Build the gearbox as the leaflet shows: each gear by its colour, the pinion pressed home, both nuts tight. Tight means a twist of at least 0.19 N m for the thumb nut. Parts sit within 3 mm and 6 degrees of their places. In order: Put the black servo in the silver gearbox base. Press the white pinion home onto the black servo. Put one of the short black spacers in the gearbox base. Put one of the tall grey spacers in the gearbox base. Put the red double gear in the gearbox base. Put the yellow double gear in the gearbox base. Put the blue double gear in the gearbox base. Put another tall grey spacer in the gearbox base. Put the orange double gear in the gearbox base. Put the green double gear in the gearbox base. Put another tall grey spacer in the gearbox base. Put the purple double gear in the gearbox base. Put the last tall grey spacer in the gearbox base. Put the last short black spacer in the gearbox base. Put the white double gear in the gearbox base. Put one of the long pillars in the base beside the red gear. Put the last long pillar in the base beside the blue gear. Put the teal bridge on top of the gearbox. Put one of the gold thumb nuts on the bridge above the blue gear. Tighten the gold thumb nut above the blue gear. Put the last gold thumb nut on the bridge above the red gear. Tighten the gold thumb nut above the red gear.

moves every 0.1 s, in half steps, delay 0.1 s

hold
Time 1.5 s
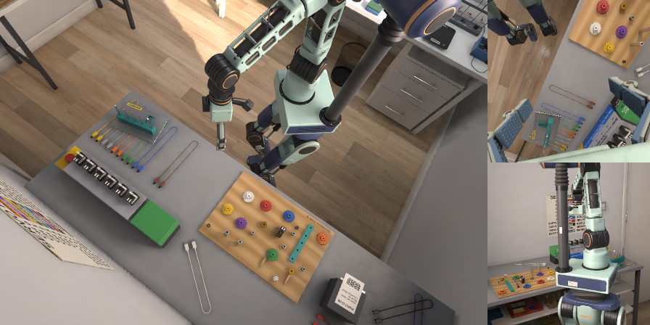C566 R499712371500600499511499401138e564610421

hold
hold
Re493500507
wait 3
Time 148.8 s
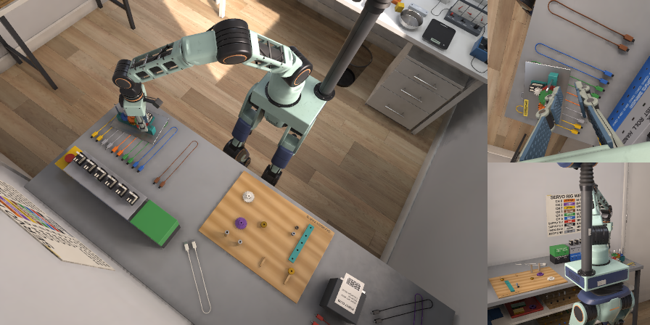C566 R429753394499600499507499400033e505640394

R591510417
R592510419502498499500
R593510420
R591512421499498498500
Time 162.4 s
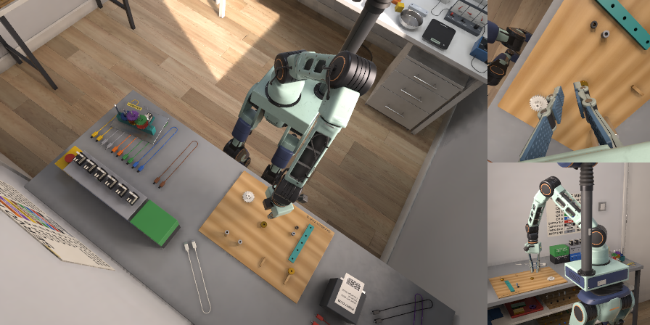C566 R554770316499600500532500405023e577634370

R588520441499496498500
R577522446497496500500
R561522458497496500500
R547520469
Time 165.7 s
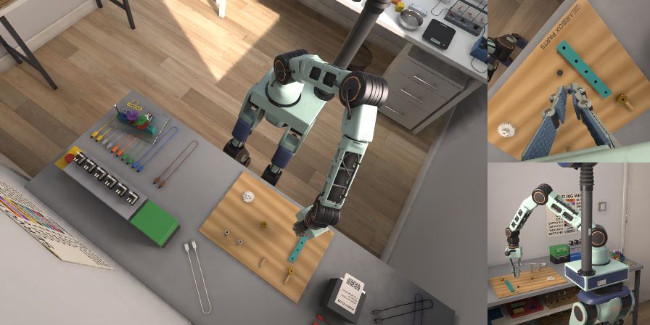C566 R579771300500600499544499410013e589643365

R479476512
R455468530500502500500
R431466548500506500500e472460530
R411468562502508499500
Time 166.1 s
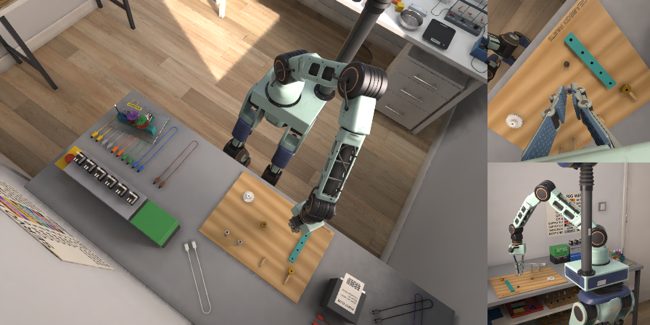C566 R572766304500600499543499410013e586638368

R403474568503506500500
R399480568503506500500
R399484568501508502500
R398484571501508502500
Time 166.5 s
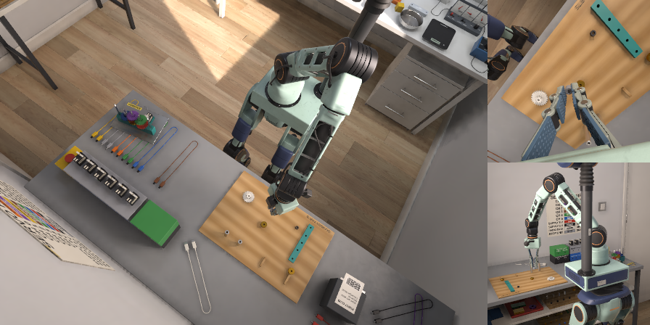C566 R550760319500600499538499407013e576629375

R400484573501508502500
R398486571503508500500
R398488571502506499500
R402488569500506500500e460486519
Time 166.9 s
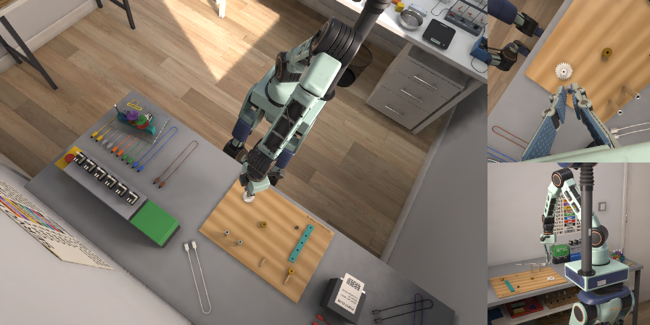C566 R528757335500600499532499405013e565623382

R398488571501508502500
R400488570501508502500
R398490571501508502500
R398490571501508502500
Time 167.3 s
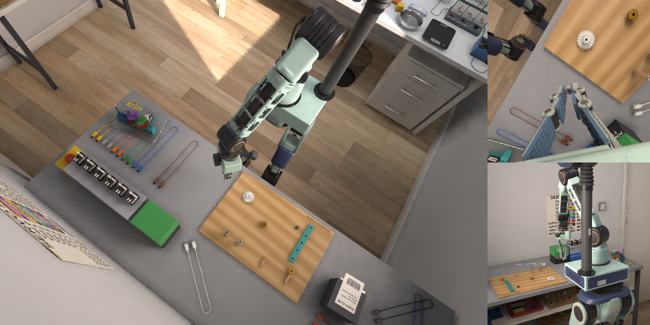C566 R505754351501600499527499404013e554620386

R397490570501508502500
R400490570501508502500
R401490572501506502500
R400492573501506502500
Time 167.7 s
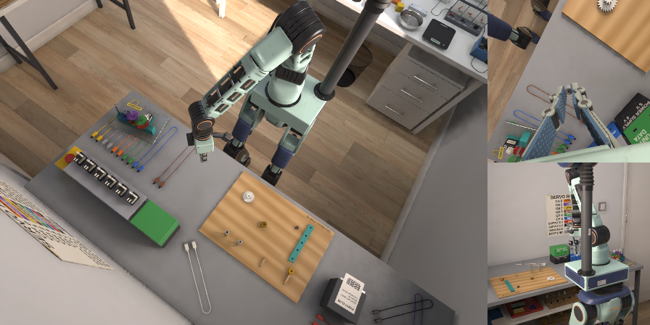C566 R483752366500600499521499402013e543621389

R398492571501508502500
R397492570501508502500
R398492571500508500500e440526502
R398494571500508500500
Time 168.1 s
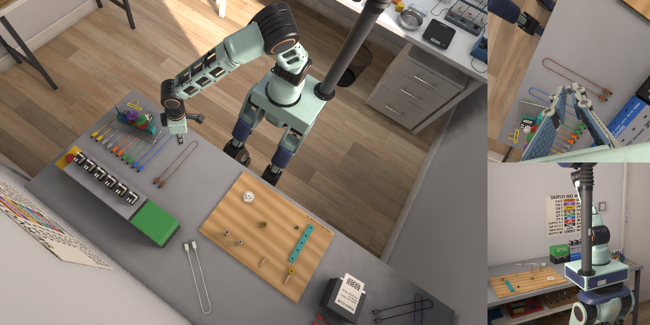C566 R461750382500600499516499401013e530624391

R396496571501508502500
R397498570500508503500
R399500568500506503500
R405502564500506503500
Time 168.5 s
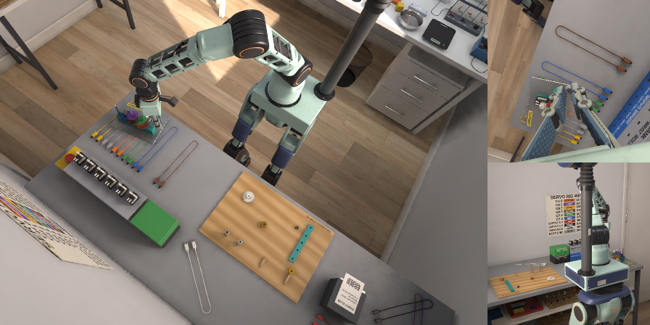C566 R438749398501600499510499400013e514632393

R419504556501506502500
R436506544501506502500
R449508535
R466512522500502503500
